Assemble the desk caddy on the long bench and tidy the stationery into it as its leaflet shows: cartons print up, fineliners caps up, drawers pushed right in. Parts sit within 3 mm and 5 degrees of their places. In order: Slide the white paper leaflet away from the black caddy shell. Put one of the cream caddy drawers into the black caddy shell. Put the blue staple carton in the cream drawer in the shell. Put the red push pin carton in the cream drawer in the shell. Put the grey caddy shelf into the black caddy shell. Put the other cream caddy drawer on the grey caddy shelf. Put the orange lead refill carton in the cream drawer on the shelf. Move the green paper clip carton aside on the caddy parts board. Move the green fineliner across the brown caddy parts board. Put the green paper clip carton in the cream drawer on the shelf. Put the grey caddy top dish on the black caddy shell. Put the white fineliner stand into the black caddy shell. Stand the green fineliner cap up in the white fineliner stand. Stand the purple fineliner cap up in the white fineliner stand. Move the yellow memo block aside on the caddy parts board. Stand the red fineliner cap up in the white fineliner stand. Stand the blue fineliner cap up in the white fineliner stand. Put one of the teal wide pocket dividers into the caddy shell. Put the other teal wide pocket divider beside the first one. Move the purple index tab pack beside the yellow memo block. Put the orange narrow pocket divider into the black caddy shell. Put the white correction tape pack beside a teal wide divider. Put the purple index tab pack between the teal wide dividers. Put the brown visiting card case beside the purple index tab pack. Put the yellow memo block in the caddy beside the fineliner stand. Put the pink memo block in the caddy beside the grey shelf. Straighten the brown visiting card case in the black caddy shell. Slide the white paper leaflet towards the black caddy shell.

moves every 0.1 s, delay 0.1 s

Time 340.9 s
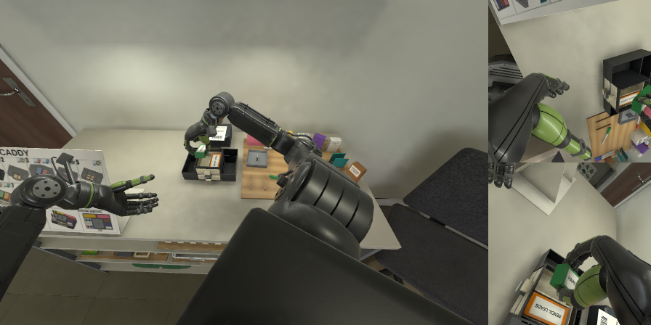C547 R458617372500600503400500505034t515522624i523570625m506571625r490543556l478542551e546594342 L431610325585524547530405496096t515512623i521394624m504394625r487393622l472396602e405583224 E442547

hold
R500501499501500500500
R500504499502501500500
R500503498502501500500
R500501498t503522494
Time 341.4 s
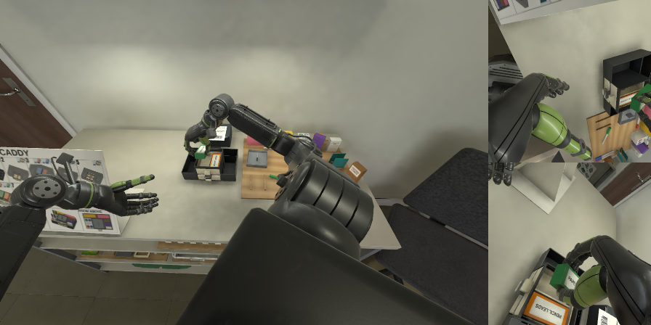C547 R458618373500600504400500506034t515522624i523570625m506571625r490543556l478542551e546594342 L431610325585524547530405496096t515512623i521394624m504394625r487393622l472396602e405583224 E442547

R500504499
R500509499
R501511499
R501511498
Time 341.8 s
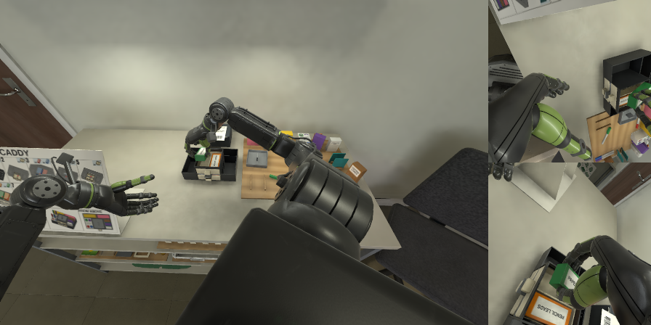C547 R458622373500600504400500506034t515522624i523571625m506571625r490543556l478542551e547596341 L431610325585524547530405496096t515512623i521394624m504394625r487393622l472396602e405583224 E442547

R501506498
hold
hold
R500504499500499500500
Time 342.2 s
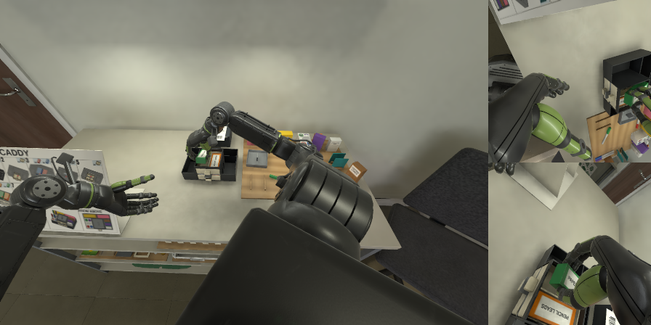C547 R458624372500600505400500506034t515522624i523571625m506571625r490543556l478542551e547596340 L431610325585524547530405496096t515512623i521394624m504394625r487393622l472396602e405583224 E442547

R500509499
R500508499500499499500
R500504499
hold
